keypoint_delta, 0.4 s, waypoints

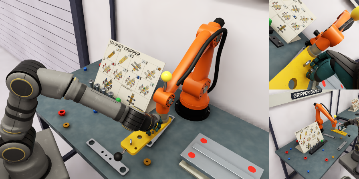R 78 627 576, 8 99 13, 68 -15 72, 20, tips 13 21 105, 18 54 106, 3 53 106. Base. Camera 782, 1 60 80, 100 -1 0

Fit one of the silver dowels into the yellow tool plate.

R505489509494498489489504483t500502500i500501500m500500500 B500500500
